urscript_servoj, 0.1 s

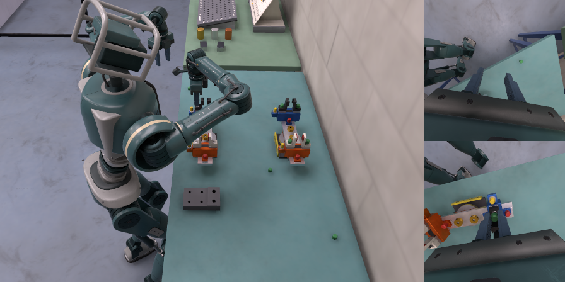R joints 102 2 -93 94 -78 87 -58, 367 81 162, -1 0 -100, 51 86 0, 15. L joints 101 79 -78 123 -75 108 -28, 338 335 230, 1 -1 -100, 96 27 0, 47. Torso joints 404. Base. Camera -212 -964 1110, 38 60 -70, 85 -52 2
servoj([1.7825, 0.0345, -1.6238, 1.6355, -1.3566, 1.5103, -1.0162]) # right
rq_move(220) # right
servoj([1.7685, 1.3717, -1.3566, 2.1405, -1.3073, 1.8802, -0.4801]) # left
rq_move(147) # left
set_torso([0.404])
set_base([0.000, 0.000, 0.0000])

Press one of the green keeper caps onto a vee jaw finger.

servoj([1.7827, 0.0355, -1.6238, 1.6357, -1.3569, 1.5102, -1.0159]) # right
rq_move(255) # right
